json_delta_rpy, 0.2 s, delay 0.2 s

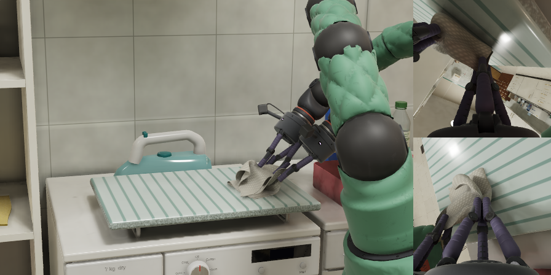R 617 142 110, -8 69 -72, 100 10 -2, 5. L 520 135 110, 8 76 -64, -42 -56 -72, 7. Camera -948 759 592, 93 -28 -24, -28 -96 1

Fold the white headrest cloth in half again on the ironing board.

{"right": {"position": {"x": -0.2, "y": -2.0, "z": -0.7}, "rotation": {"roll": -0.6, "pitch": 0.2, "yaw": 0.0}, "grip": 0.00}, "left": {"position": {"x": 0.1, "y": -1.7, "z": -1.9}, "rotation": {"roll": -0.5, "pitch": -0.3, "yaw": 0.4}, "grip": 0.06}}
